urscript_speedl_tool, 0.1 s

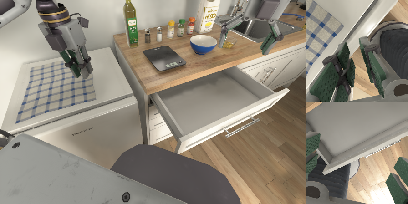R 279 202 398, 0 100 0, 94 0 -34, 112. L -240 266 369, 1 100 0, 99 -1 -17, 20. Camera 552, 0 76 65, 100 0 0

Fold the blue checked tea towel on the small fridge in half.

speedl(in_tool([0.000, 0.000, 0.000, 0.00, 0.00, 0.00]), a=5) # right
rq_move(0) # right
speedl(in_tool([-0.013, -0.015, 0.005, 0.00, 0.00, 0.00]), a=5) # left
rq_move(210) # left
